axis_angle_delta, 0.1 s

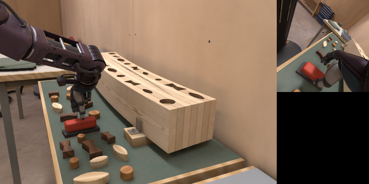R 225 -306 828, 0 0 -100, 32 95 0, 50, tips 12 8 104, 20 70 106, 5 71 105, -8 34 56, -18 33 50. Base. Camera -178 -921 1126, 70 64 -31, 68 -73 1

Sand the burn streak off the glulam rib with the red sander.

position: 0.1 -0.1 -1.1; gripper: 3.6; thumb: 0.0 1.3 0.0; index: 0.0 -1.1 0.0; middle: 0.0 -1.2 0.0; little: 0.0 0.0 -0.1
base: 0.0 0.0 0.0
